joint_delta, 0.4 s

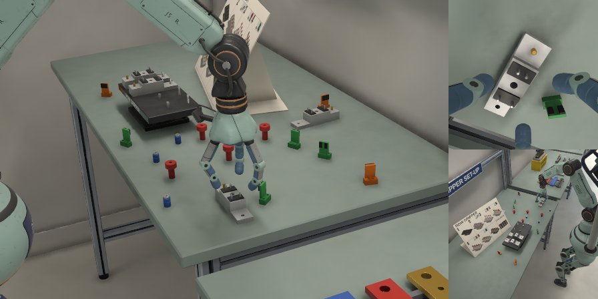R joints 25 32 95 4 47 -26, 471 -222 63, 0 0 -100, 100 -2 0, 65, tips 0 -41 147, 35 20 147, -35 20 147. Torso joints 285. Base. Camera 21 -1386 724, 31 85 -43, 93 -37 -6

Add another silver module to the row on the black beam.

R499529507502463497487t500509500i492496500m508495500
